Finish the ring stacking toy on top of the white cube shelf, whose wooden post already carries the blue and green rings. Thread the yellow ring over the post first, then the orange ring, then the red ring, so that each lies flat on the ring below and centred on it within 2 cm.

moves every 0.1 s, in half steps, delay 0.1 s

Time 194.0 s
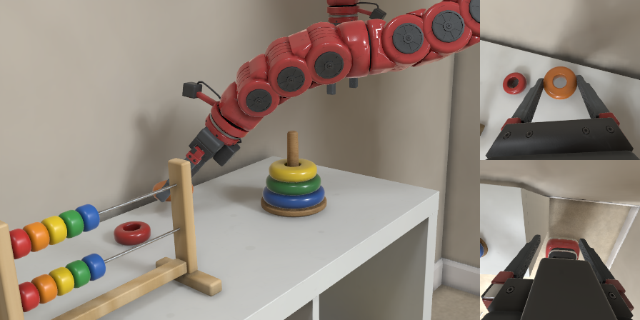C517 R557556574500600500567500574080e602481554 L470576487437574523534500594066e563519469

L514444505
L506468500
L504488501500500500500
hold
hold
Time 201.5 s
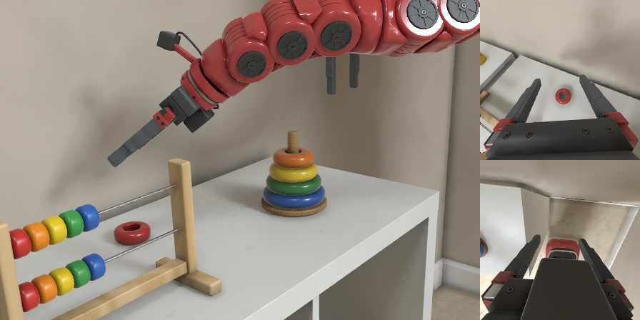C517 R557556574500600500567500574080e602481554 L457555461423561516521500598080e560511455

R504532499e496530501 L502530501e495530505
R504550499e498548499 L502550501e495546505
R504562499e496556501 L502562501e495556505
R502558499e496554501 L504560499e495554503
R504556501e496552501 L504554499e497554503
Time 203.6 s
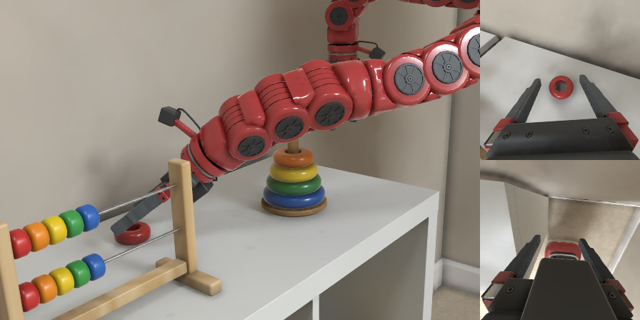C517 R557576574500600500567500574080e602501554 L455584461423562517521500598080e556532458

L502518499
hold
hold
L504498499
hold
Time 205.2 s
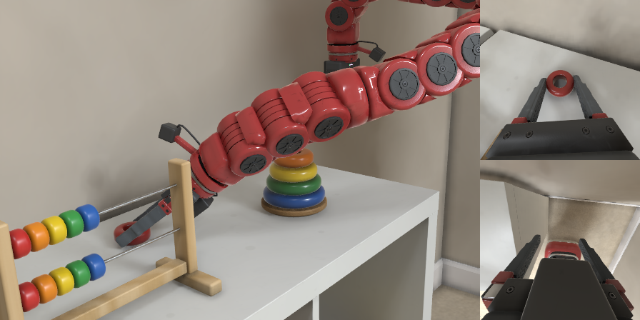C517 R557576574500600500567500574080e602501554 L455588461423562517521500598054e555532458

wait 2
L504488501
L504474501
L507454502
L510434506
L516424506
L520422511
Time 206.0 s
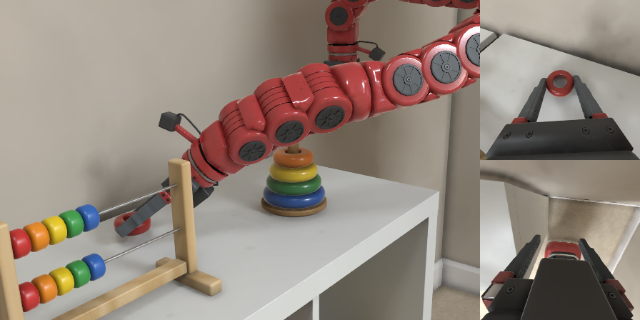C517 R557576574500600500567500574080e602501554 L455580461423562516521500598054e558531458

L521436511
L520448511
L515466509
L511482503
hold
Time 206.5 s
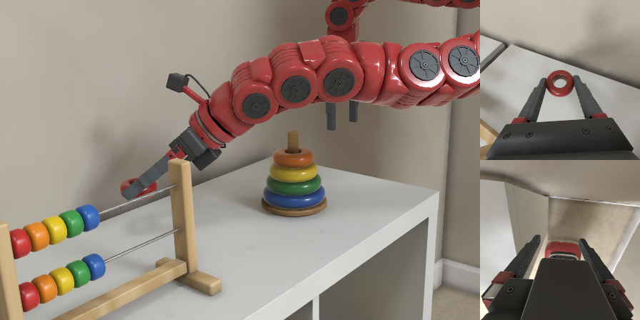C517 R557576574500600500567500574080e602501554 L459569463423562516521500598054e562529455

hold
hold
L510480506500506500500
L519464509500514500500
L531438515501526502500
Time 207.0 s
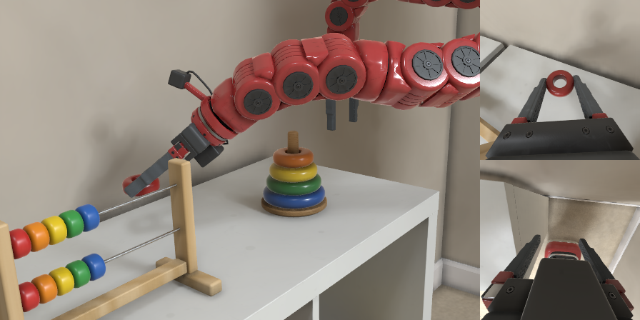C517 R557576574500600500567500574080e602501554 L460567464424562518523500597054e563529454

L538422519501536502500
L548410525500542500500
L553406528502546499500
L560410530502548499500
L566418532502550499500
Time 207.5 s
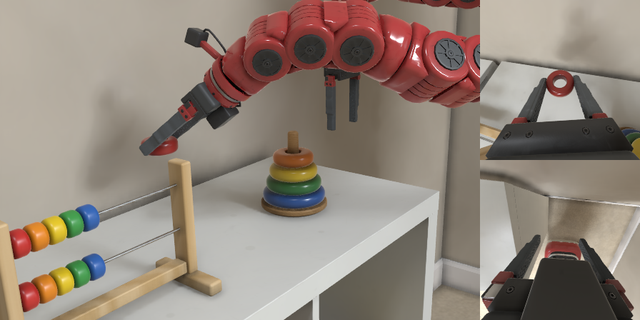C517 R557576574500600500567500574080e602501554 L470551469431562538549501587054e565523443

L573430535502550499500
L580442537502548499500
L587460539502548499500
L593474540501548498500
L597488541499548498500
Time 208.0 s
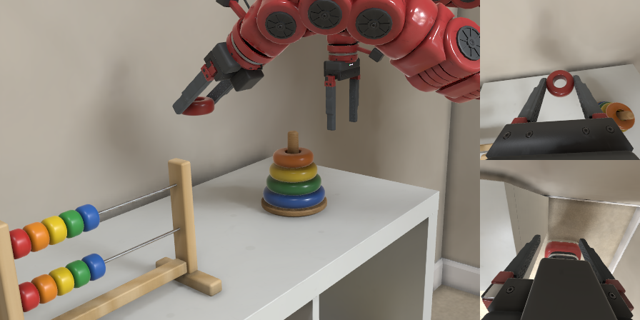C517 R557576574500600500567500574080e602501554 L486540477447561559575501566054e567520435

L600498542502548499500
L600510542501548498500
L599518538502548499500
L595524539501548498500
L590530534500546500500e510514497
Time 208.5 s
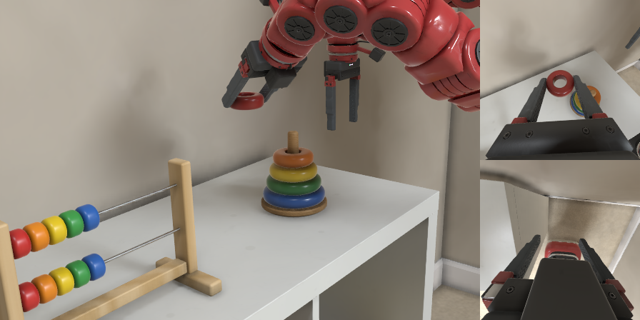C517 R557576574500600500567500574080e602501554 L506543485469561573592500539054e571523432

L578528531500540500500e510506499
L567524526500534500500e510500497
L553516519500526500500e506498500
L541514516499520498500
L532510510499514498500
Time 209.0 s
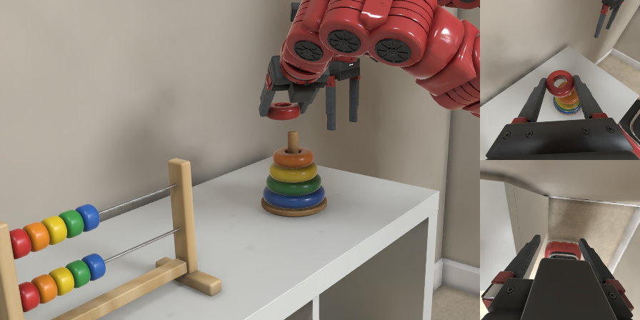C517 R557576574500600500567500574080e602501554 L519548491487561578599500516054e573524431

L525508508500512500500
L516504504
hold
hold
hold
L504510499
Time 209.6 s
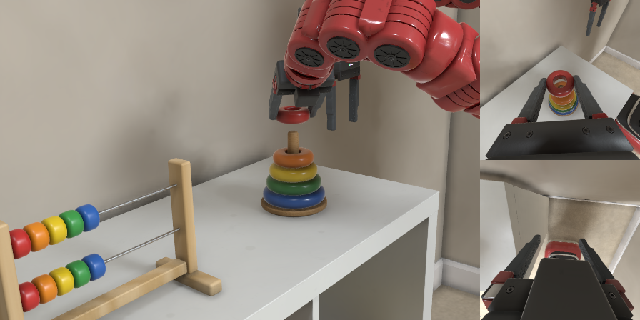C517 R557576574500600500567500574080e602501554 L522550492492561579599500510054e573525432

L504524499
L504536499
L502540499
L502542499
L502542501
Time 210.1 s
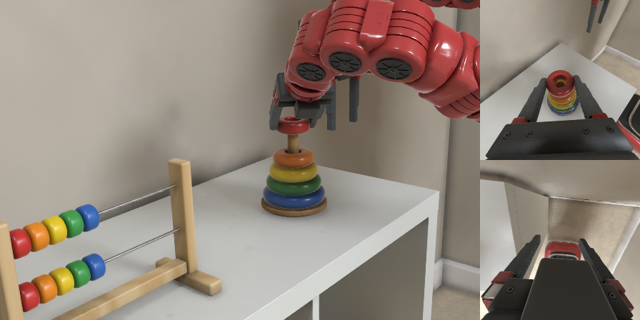C517 R557576574500600500567500574080e602501554 L522556491492561579599500510054e574529433

L502536501
L502528501
L502516499
L501508498500500500526
L502500499
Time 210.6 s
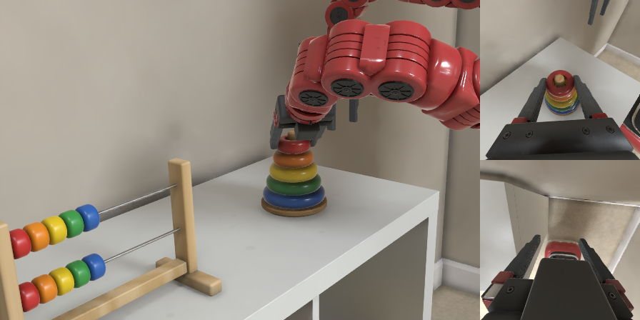C517 R557576574500600500567500574080e602501554 L522563492492561579599500510054e576532434

hold
hold
hold
hold
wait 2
L504482484
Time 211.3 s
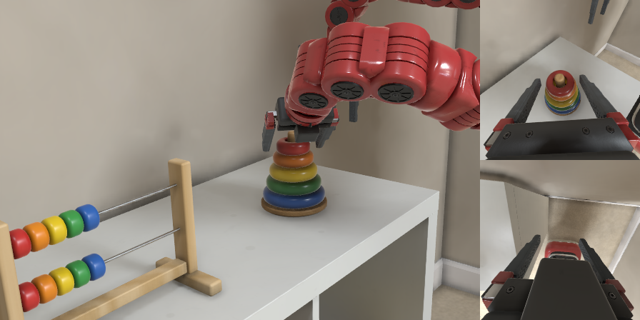C517 R557576574500600500567500574080e602501554 L522563492492561579599500510080e575532434

L506462469500498500500
L506432453500494500500
L505412447500488500500
L504410437500478500500
L503422433500472500500e537454445
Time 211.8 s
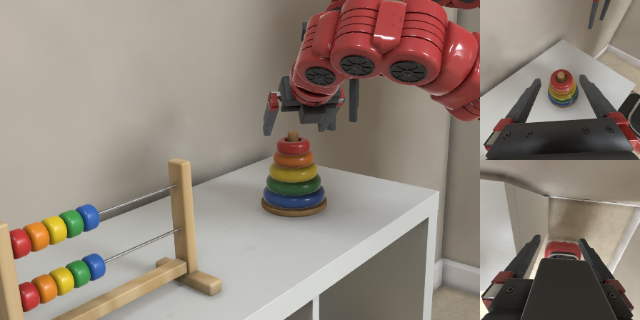C517 R557576574500600500567500574080e602501554 L522550483487561578599500517080e577525426

L502442437500472500500
L502458452502478499500
L501476473
hold
L501494498
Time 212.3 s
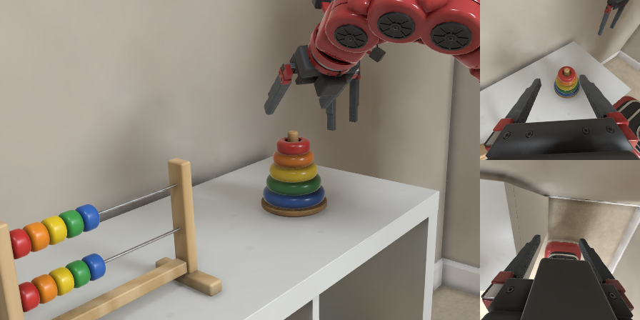C517 R557576574500600500567500574080e602500554 L522542473476561575595500531080e584520419

hold
hold
hold
hold
hold
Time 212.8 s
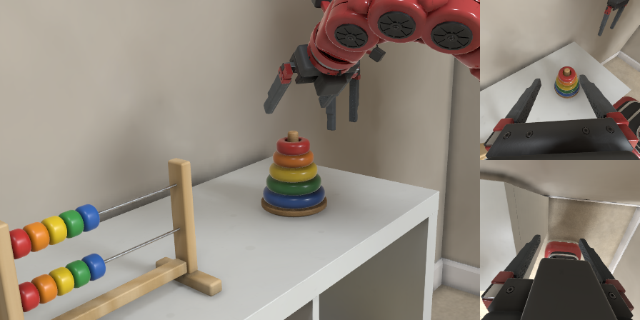C517 R557576574500600500567500574080e602500554 L522542473476561575595500531080e584520419

hold
hold
hold
hold
hold
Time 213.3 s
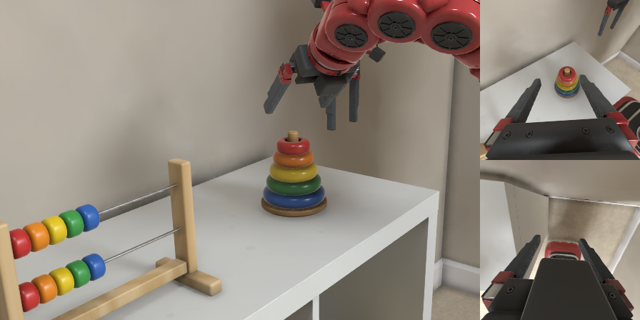C517 R557576574500600500567500574080e602500554 L522542473476561575595500531080e584520419

done
